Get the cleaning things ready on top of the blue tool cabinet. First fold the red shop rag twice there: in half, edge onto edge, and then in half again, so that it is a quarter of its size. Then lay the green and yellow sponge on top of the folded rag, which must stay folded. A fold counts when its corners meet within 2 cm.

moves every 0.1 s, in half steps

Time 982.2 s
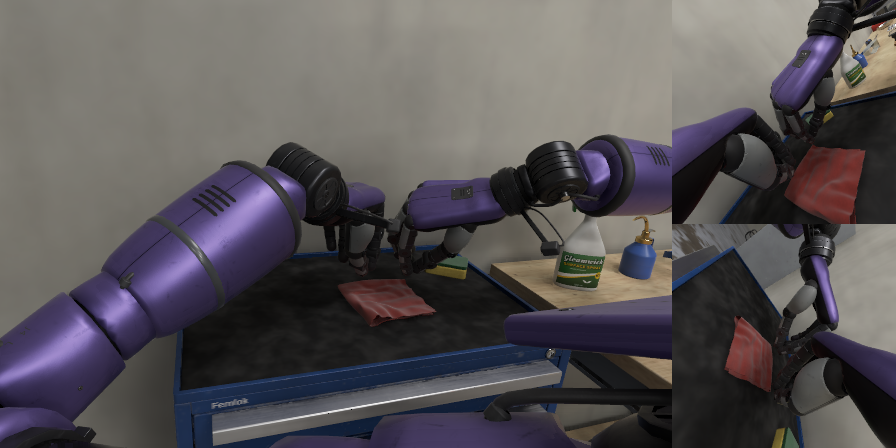C519 R545598464484587547403478506000t525573716i537592720m507591719r478592713l452596691e711542440 L517593452514593535466537414000t525427717i538408720m507409719r478408713l452405691e427577304

R491512493510494498500e489496500
R496512495e489494500
R501516496i500498499e494496500
R502514499e494506500 Li499502499
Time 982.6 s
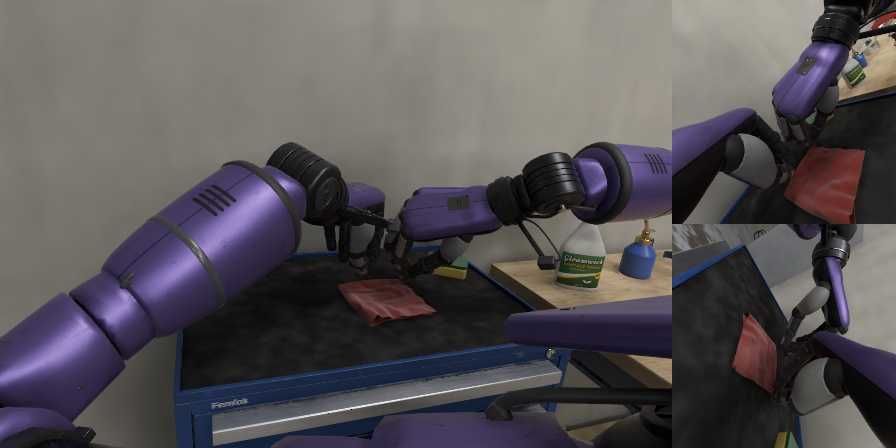C519 R544601463484585551402479503000t525573716i537592720m507591719r478592713l452596691e710539439 L517593452514593535466537414000t525427717i538408720m507409719r478408713l452405691e427577304

R502510499e494512500
R501506496i499495500r500496500l500496500e494512500 L501496497
R501504496t502510498i499490498m500498499
Rt503519495i498486496m500495498
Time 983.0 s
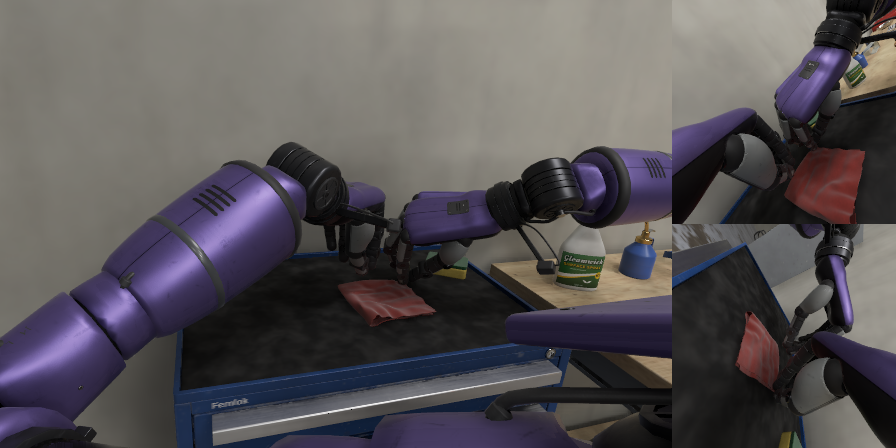C519 R544603463483585550402479503000t525573716i537591720m507591719r478589713l451593691e710540439 L517593452514593535466537414000t525427717i537408719m507409719r478408713l452405691e427576304

Rt504524492i498484494m500494497
hold
hold
hold
hold
R501498497
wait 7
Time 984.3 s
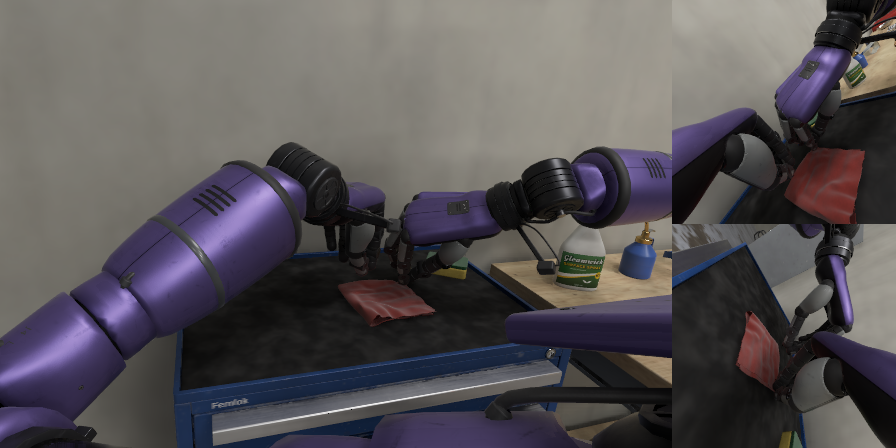C519 R544603463483585550402479503000t524576716i537591721m507590718r478588713l452592691e711540439 L518593452514593535466537414000t525427717i537408719m507409719r478408713l452405691e427577304

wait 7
Li500502500
hold
hold
R501494497 Li500502499
R501488497
